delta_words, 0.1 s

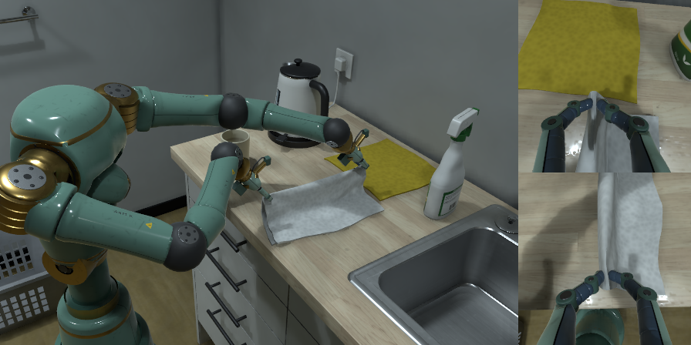R 27 704 988, 50 80 33, 55 0 -83, 1, tips 0 -4 97, 0 8 97. L 278 705 1121, 53 76 36, 56 0 -83, 1, tips 0 -3 94, 0 -15 95. Camera 1695, 1 54 84, 100 -1 0

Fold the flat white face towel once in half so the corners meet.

R left 16 down 33 away 24 tipaway 0 close 1t500521485i500472480 L left 15 down 33 away 24 tipaway 0 close 1t500485489i500526487
